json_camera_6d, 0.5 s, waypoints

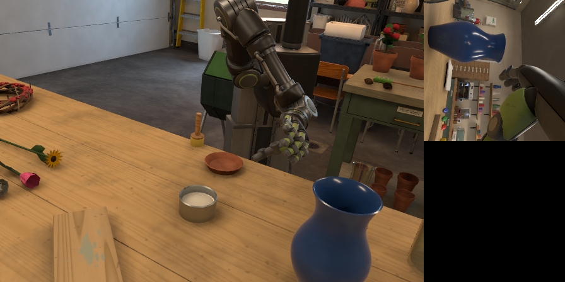R 122 33 708, -78 52 -34, 37 -6 -93, 83, tips 16 -13 107, 25 112 103, 7 113 108, -12 113 103, -32 108 83. Camera 471, 7 -90 -44
{"arm": {"position": [0.122, 0.033, 0.708], "rotation": [0.506, 0.849, 0.152, 0.372, -0.056, -0.926], "gripper": 0.083, "thumb": [0.016, -0.013, 0.107], "index": [0.025, 0.112, 0.103], "middle": [0.007, 0.113, 0.108], "ring": [-0.012, 0.113, 0.103], "little": [-0.032, 0.108, 0.083]}}

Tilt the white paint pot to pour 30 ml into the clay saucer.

{"arm": {"position": [0.067, 0.050, 0.713], "rotation": [0.506, 0.738, 0.447, 0.635, 0.033, -0.772], "gripper": 0.083, "thumb": [0.016, -0.013, 0.107], "index": [0.025, 0.111, 0.103], "middle": [0.007, 0.114, 0.107], "ring": [-0.012, 0.113, 0.103], "little": [-0.031, 0.108, 0.083]}}
